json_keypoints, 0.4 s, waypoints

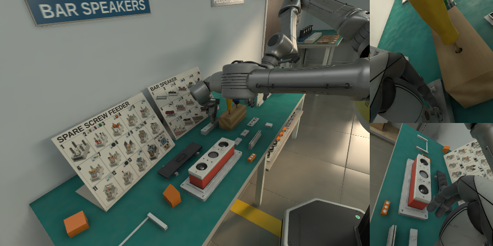R 455 -39 209, 0 0 -100, 56 83 0, 70, tips 11 7 134, 26 94 135, 7 94 135, -11 44 72. L 691 -114 39, -1 0 -100, 1 100 0, 0, tips 17 -40 134, 18 -61 135, 7 -48 75, -11 -45 66. Base. Camera 354 772 565, 44 -75 -49, -89 -45 -11
{"right": {"points": [454.3, -39.8, 328.7, 429.2, -76.7, 208.5, 479.8, -1.7, 208.9], "thumb": [11.5, 7.4, 134.1], "index": [26.0, 94.0, 135.1], "middle": [7.2, 94.2, 135.0], "ring": [-10.6, 43.6, 71.5]}, "left": {"points": [691.4, -113.9, 159.2, 691.0, -103.7, 39.2, 690.7, -123.7, 39.2], "thumb": [16.8, -39.9, 134.2], "index": [17.6, -61.4, 135.4], "middle": [7.0, -47.5, 74.8], "ring": [-10.7, -44.6, 66.0]}, "base": [0.0, 0.0, 0.000]}

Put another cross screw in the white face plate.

{"right": {"points": [454.2, -39.8, 328.7, 429.1, -76.9, 208.5, 479.8, -1.7, 208.9], "thumb": [11.8, 7.2, 134.1], "index": [26.0, 94.1, 135.1], "middle": [7.2, 94.0, 135.0], "ring": [-10.6, 43.6, 70.8]}, "left": {"points": [692.5, -111.5, 193.1, 692.0, -101.3, 73.1, 691.7, -121.6, 73.1], "thumb": [16.7, -43.8, 132.9], "index": [18.1, -57.9, 134.3], "middle": [7.0, -47.4, 74.5], "ring": [-10.7, -44.6, 65.9]}, "base": [0.0, 0.1, 0.000]}
